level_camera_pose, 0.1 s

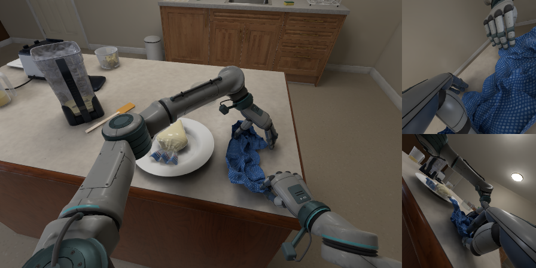R 173 485 307, -18 85 50, -27 -53 80, 0, tips 15 43 122, 21 55 121, 4 50 124, -12 48 120, -28 50 106. L 183 495 501, 1 100 -4, -92 3 40, 93, tips 15 16 120, 21 -103 119, 4 -104 123, -13 -104 119, -28 -101 99. Camera 1418, 0 68 74, 100 0 0
R543621327482585550473447580000t500500500i500500500m500500500r500500500l500500500 L546624375501600496408503540093t500500500i500500500m500500500r500500500l500500500

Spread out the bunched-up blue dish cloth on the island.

Rt501514494i500494498m501494497 L546624375500600496408502540088t500484503i500506501m500504500r500506500l500504502
